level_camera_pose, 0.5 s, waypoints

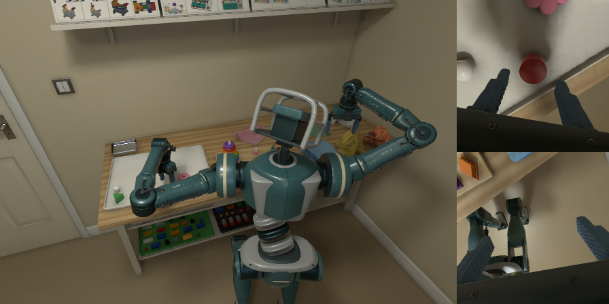R 502 620 1008, 0 100 0, 100 0 -1, 110. L -302 834 921, 0 100 0, 81 0 -58, 60. Base. Camera 909, -1 59 81, 100 1 0
R626655502500600500600500499110 L425708480500600500581500442060 B500500500

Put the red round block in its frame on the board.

L425720480
